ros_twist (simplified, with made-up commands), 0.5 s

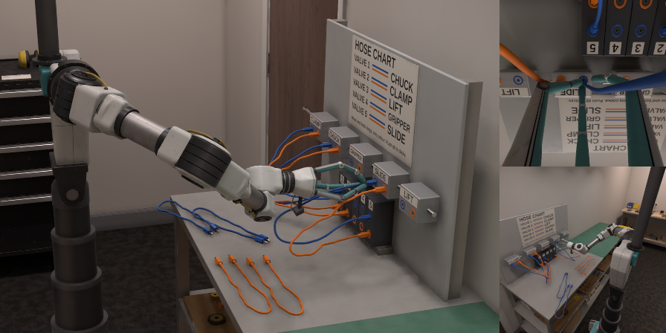R 754 -259 215, 99 -1 -13, 7 87 49, 14, tips 0 -7 200, 22 14 200, -6 2 199. Base. Camera -142 -2156 1025, 27 90 -34, 96 -29 1

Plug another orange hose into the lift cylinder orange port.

twist: {linear: {x: -0.057, y: -0.009, z: 0.049}, angular: {x: 0.04, y: 0.19, z: 0.01}}
gripper: {position: 0.013}
thumb: {thumb_x: 0.000, thumb_y: 0.000, thumb_z: 0.000}
index: {index_x: 0.000, index_y: 0.000, index_z: 0.000}
middle: {middle_x: -0.001, middle_y: 0.001, middle_z: 0.002}
cmd_vel: {linear: {x: 0.000, y: 0.000}, angular: {z: 0.000}}
